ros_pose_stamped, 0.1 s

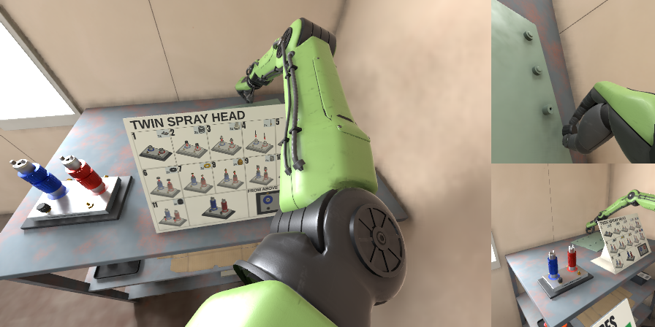R 560 -673 884, 4 -43 -90, 100 -2 5, 8, tips 15 31 125, 15 63 125, 7 45 65, -10 42 58. Base. Head -52 50. Camera 97 -61 1353, 39 -51 -77, -79 -61 0
pose: {position: {x: 0.5603, y: -0.6731, z: 0.8839}, orientation: {x: 0.700, y: 0.678, z: -0.140, w: 0.174}}
gripper: {position: 0.0078}
thumb: {thumb_x: 0.0153, thumb_y: 0.0312, thumb_z: 0.1245}
index: {index_x: 0.0154, index_y: 0.0632, index_z: 0.1252}
middle: {middle_x: 0.0069, middle_y: 0.0449, middle_z: 0.0650}
ring: {ring_x: -0.0101, ring_y: 0.0424, ring_z: 0.0579}
base: {forward: 0.0000, left: 0.0000, turn_left: 0.000}
head: {pan: -0.909, tilt: 0.873}

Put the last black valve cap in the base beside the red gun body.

pose: {position: {x: 0.5603, y: -0.6734, z: 0.8856}, orientation: {x: 0.700, y: 0.678, z: -0.140, w: 0.175}}
gripper: {position: 0.0000}
thumb: {thumb_x: 0.0160, thumb_y: 0.0380, thumb_z: 0.1229}
index: {index_x: 0.0163, index_y: 0.0566, index_z: 0.1233}
middle: {middle_x: 0.0069, middle_y: 0.0449, middle_z: 0.0649}
ring: {ring_x: -0.0101, ring_y: 0.0424, ring_z: 0.0578}
